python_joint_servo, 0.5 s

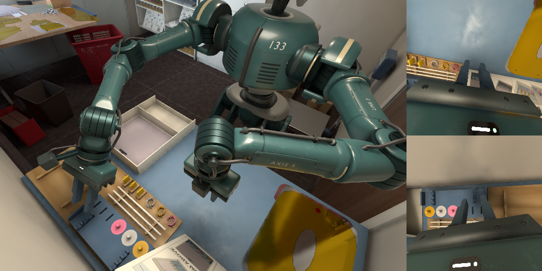R joints 81 19 -81 64 -121 65 39, 687 -104 890, 54 7 -84, 16 -99 2, 30. L joints 93 30 -89 87 96 -95 58, 487 123 923, -9 1 -100, -1 100 1, 22. Torso joints 331. Base. Camera 693 216 1371, -57 -36 -74, -61 79 8
right.servo_j([1.410, 0.340, -1.416, 1.122, -2.115, 1.140, 0.677])
right.gripper.move(0.030)
left.servo_j([1.615, 0.516, -1.556, 1.524, 1.678, -1.663, 1.020])
left.gripper.move(0.022)
torso.move(0.331)
base.move(0.000, 0.000, 0.000)

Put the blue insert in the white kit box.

right.servo_j([1.385, 0.255, -1.438, 1.017, -2.211, 1.122, 0.855])
